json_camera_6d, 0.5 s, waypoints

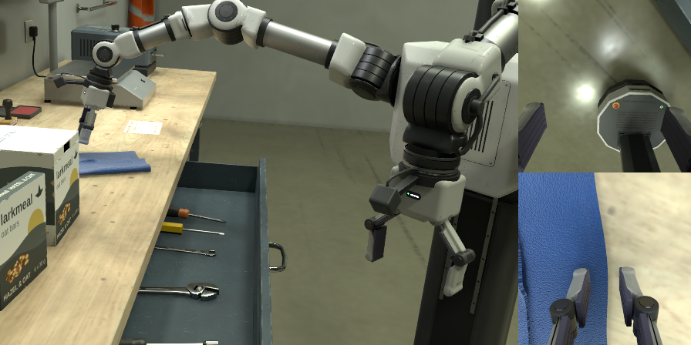R -447 -93 1589, -33 93 19, -41 -32 85, 26. L 185 125 762, -8 95 31, -71 -28 65, 96. Camera 650, 8 -95 -31
{"right": {"position": [-0.447, -0.093, 1.589], "rotation": [-0.851, -0.204, -0.484, -0.409, -0.319, 0.855], "gripper": 0.026}, "left": {"position": [0.185, 0.125, 0.762], "rotation": [-0.704, 0.170, -0.690, -0.706, -0.275, 0.652], "gripper": 0.096}}

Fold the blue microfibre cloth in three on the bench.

{"right": {"position": [-0.449, -0.060, 1.597], "rotation": [-0.851, -0.204, -0.484, -0.409, -0.319, 0.855], "gripper": 0.026}, "left": {"position": [0.185, 0.125, 0.762], "rotation": [-0.703, 0.169, -0.690, -0.706, -0.276, 0.652], "gripper": 0.096}}
